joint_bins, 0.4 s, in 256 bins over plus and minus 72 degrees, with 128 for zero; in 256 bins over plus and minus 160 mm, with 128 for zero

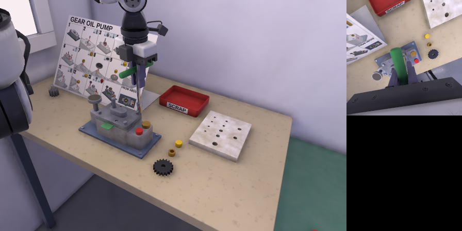R joints -70 115 88 127 69 75 -44, 624 16 197, 4 -3 -100, -20 -98 2, 16. Torso joints 674. Base. Camera 124 -335 517, 74 34 -58, 46 -88 7

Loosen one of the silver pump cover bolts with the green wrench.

128 127 125 127 127 132 128 1 128 128 128 128
